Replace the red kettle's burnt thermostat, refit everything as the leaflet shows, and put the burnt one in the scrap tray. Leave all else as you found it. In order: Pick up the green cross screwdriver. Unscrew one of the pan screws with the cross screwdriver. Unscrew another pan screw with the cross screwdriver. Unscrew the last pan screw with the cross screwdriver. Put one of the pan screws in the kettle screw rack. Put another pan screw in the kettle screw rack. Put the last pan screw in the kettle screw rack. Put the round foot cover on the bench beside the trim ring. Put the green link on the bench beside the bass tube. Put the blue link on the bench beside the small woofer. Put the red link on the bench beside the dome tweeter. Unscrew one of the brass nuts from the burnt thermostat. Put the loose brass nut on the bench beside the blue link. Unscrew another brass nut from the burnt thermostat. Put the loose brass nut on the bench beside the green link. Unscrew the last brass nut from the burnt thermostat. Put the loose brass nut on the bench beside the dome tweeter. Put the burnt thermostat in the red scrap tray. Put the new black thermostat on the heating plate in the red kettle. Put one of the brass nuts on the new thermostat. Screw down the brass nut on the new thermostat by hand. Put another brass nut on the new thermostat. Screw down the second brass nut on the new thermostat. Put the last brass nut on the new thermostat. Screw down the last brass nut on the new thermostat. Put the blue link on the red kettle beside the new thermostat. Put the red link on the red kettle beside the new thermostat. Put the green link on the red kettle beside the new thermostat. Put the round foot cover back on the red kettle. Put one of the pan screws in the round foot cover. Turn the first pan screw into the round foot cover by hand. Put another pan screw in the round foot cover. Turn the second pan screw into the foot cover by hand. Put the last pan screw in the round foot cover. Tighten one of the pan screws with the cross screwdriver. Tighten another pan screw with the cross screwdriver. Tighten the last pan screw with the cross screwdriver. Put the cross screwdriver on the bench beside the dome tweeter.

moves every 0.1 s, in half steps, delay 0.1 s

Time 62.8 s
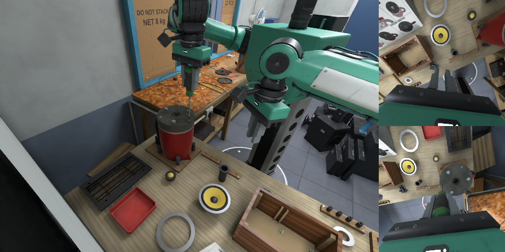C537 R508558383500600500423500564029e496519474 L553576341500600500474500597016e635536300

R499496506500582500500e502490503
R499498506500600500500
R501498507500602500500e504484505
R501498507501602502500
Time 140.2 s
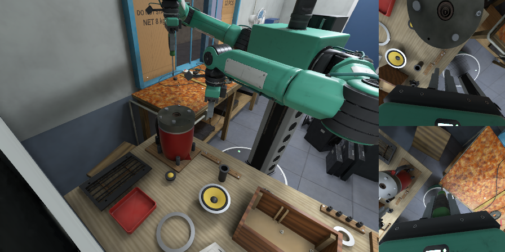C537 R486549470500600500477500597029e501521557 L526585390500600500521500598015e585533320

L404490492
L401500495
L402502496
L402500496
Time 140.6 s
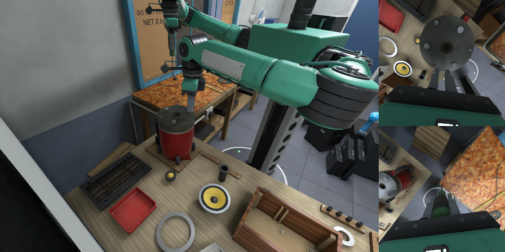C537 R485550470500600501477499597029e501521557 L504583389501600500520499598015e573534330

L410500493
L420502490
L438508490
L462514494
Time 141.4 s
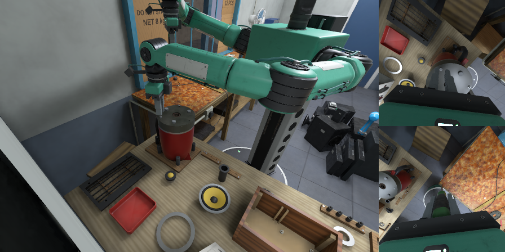C537 R486549470500600500477500597029e501521557 L481588388500600500521500598015e563537342

hold
hold
hold
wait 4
L503506498
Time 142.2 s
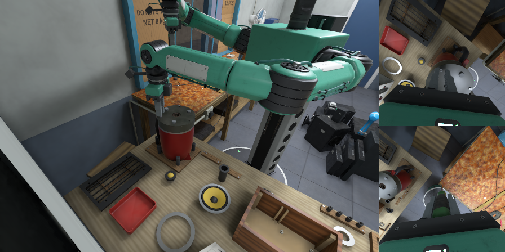C537 R486549470500600500477500597029e501521557 L481588388500600500521500598015e563537342

L503514495e498502501
L505514496
L503508498
L503506498
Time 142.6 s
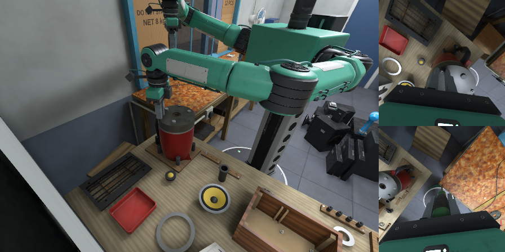C537 R486549470500600500477500597029e501521557 L481591387500600500520500598015e563537342

hold
hold
L503498500500500500485
hold
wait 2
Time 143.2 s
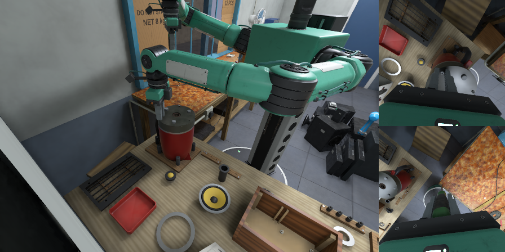C537 R486549470500600500477500597029e501521557 L481592387500600500520500598015e563538342

hold
hold
hold
hold
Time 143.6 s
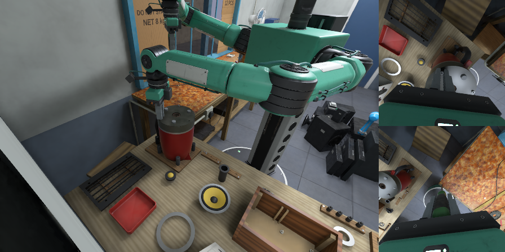C537 R486549470500600500477500597029e501521557 L481592387500600500520500598008e563538342

hold
hold
L506496498
hold
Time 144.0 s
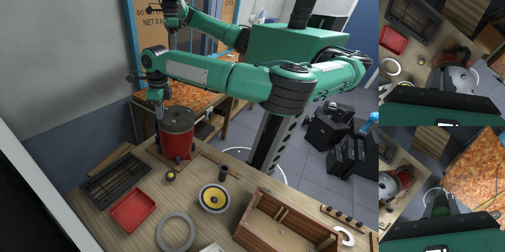C537 R486550470500600500477500597029e501521557 L481591387500600500521500598008e563538341

hold
hold
L503496498500456500500
L504496499500412500500
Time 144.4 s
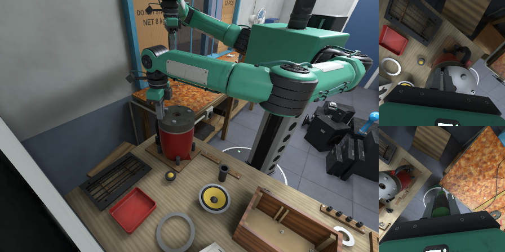C537 R486549470500600500477500597029e501521557 L481591387500600500507500600008e563537341

L503496500500396500500
L502498499500394500500
L503498498500394500500
L503496498500396500500
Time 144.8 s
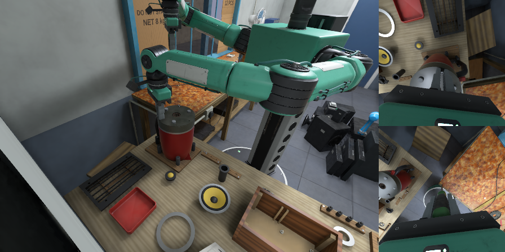C537 R486549470500600500477500597029e501521557 L481592387500600500434500575008e563537342

L504496499500394500500
L504496499500394500500
L504496499500394500500
L504496499500394500500
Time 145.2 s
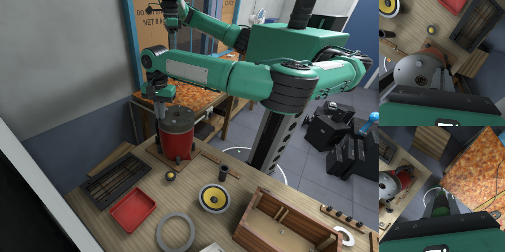C537 R486549470500600500477500597029e501521557 L481591387500600500400500504008e563536342

L504498499500394500500
L503500498500394500500e497492505
L503500498500394500500
L504498499500396500500
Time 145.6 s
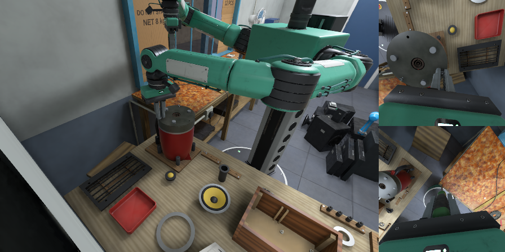C537 R486549470500600500477500597029e501521557 L481591387500600500428500431008e563534342

L503496498500396500500
L503496498500394500500
L503498498498394501500
L503500498498396501500
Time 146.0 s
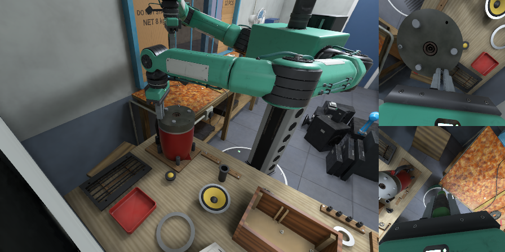C537 R486549470500600500477500597029e501521557 L481591387500600500499500400008e564533342

L503498498500396500500
L503498498502400499500
L504498499500438500500
hold
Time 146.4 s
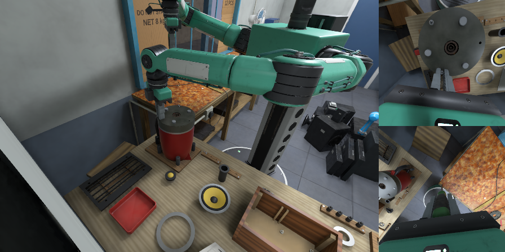C537 R486549470500600500477500597029e501521557 L481591387500600500561501421008e564532342

hold
hold
L503496498
L503490498
L505488496
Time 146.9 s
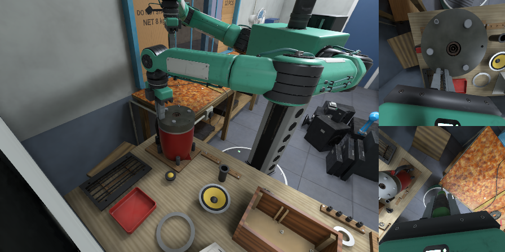C537 R486550470500600500477500597029e501521557 L481591387500600500561500421008e564531342

hold
hold
hold
hold
hold
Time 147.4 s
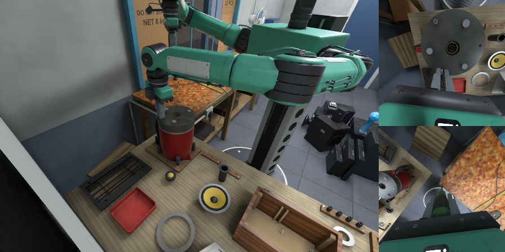C537 R486549470500600500477500597029e501521557 L481590386500600500561500421008e564531342

hold
L501498502
hold
hold
hold
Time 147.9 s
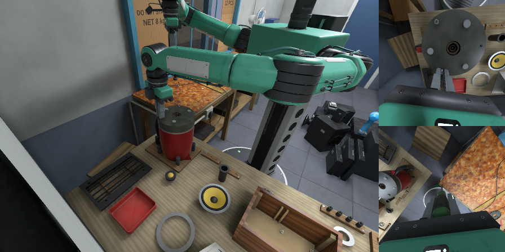C537 R486549470500600500477500597029e501521557 L481590387500600500561500421008e564531342

L503484498
L507470499
L533470499e514478486
L564480500500504500500
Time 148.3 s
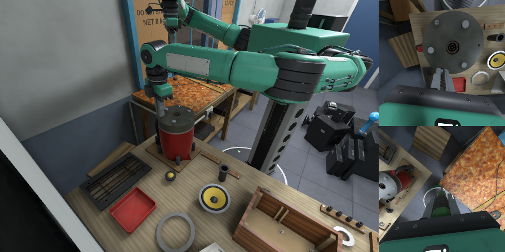C537 R485550470500600500477500597029e501521557 L482586387499600500561500421008e565528340

L587488500502528499500
L598494498500554497500
L607496499499566498500
L610496499502568499500
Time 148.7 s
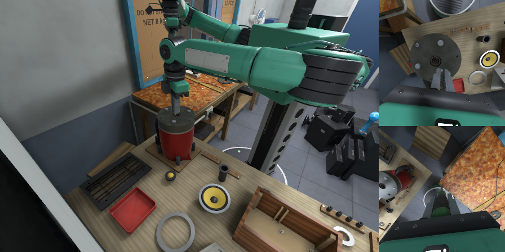C537 R486549470500600500477500597029e501521557 L501584386499600499538500408008e577526328

L613498497502570499500
L610504497500570497500
L604516499500570497500
L591532502500570500500e545520467
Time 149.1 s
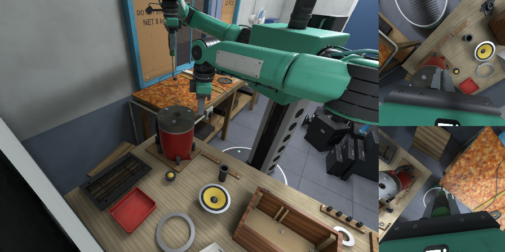C537 R486549470500600500477500597029e501521557 L524585386500600500487500401008e590528317

L559562504500570500500
L527586504500568497500
L510602503500568497500
L501606502500568500500
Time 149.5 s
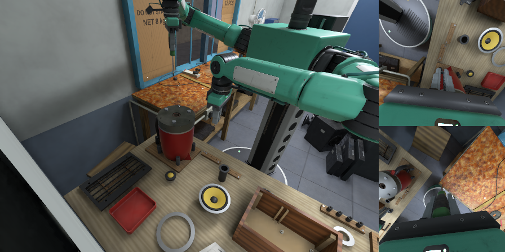C537 R486549470500600500477500597029e501521557 L535600387501600500438500421008e592538314

L503604500501568502500e491552502
L504596499501568502500
L503586498500568503500
L502576496500568500500
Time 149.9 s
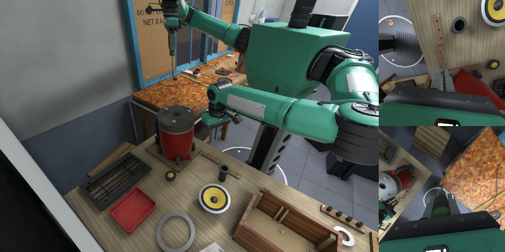C537 R486549470500600500477500597029e501521558 L535623387501600500407501462008e591549315

L502560496500566500500
L503548498501568502500
L504534499501568502500
L504524499500564500500e493498503
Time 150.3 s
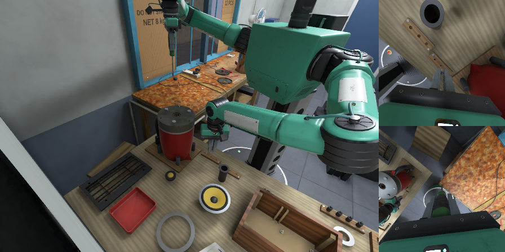C537 R486550470500600500477500597029e501521558 L535636386500600500401500513008e590554316

L502512499500538500500e494496502
L502502499500512500500
hold
L503498500
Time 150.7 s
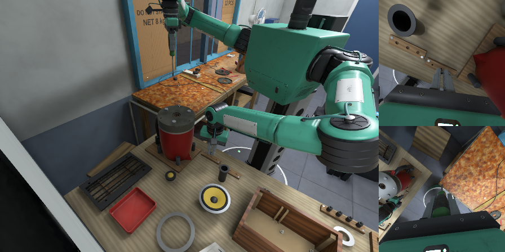C537 R486549470500600500477500597029e501521557 L535638386500600500407500536008e589553316

hold
hold
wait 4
L503502500
L506506501
